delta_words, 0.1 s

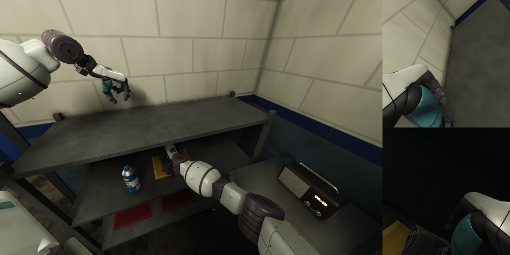R -171 688 705, -24 80 55, -29 -60 74, 24, tips 22 27 153, 22 89 155, 9 54 93. L -346 219 594, -16 96 21, -65 5 -76, 16, tips 22 -33 153, 23 -84 155, 9 -54 93. Head 25 33. Camera 1563, 0 54 84, 100 0 0

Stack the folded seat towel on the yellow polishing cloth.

R left 4 up 11 away 9 close 1t500499500i500500499m500500500 L right 0t500500500i500500500m500500500
